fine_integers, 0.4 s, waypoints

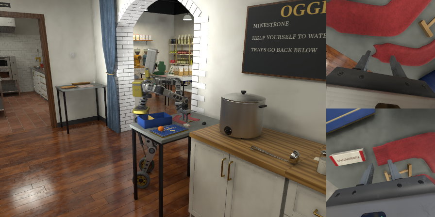R 459 -310 42, 2 13 -99, -64 76 9, 40. L 393 -37 43, 7 -11 -99, -30 -95 9, 55. Base. Camera 469 -2540 743, -10 96 -25, 99 10 0
45941,-30996,4226,-10468,28873,1830,3998,39314,-3739,4274,30036,-4565,1384,5494,0,0,0

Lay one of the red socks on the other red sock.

45943,-31019,1554,-10451,28857,1814,3998,39369,-3897,1607,30028,-4565,1423,5494,2,-2,-4
